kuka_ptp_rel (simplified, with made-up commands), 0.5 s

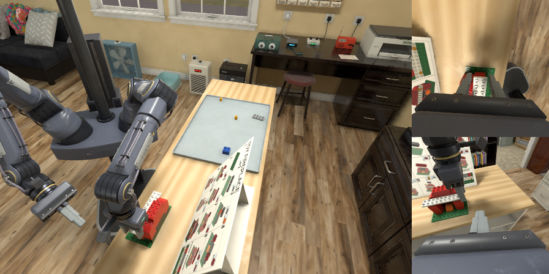R joints -19 41 -20 109 -66 -32 32, 578 -46 127, 61 59 -53, 69 -72 0, 0. L joints 0 64 29 55 -47 76 -5, 626 94 79, 0 0 -100, -60 -80 0, 40. Torso joints 530. Base. Camera 1012 210 765, -72 22 -66, 29 96 0

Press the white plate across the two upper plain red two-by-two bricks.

R: GRIP(1.4)
L: PTP_REL {A1 -1.37, A2 -2.59, A3 0.09, A4 -1.68, A5 1.75, A6 3.88, A7 0.88}
L: GRIP(68.9)
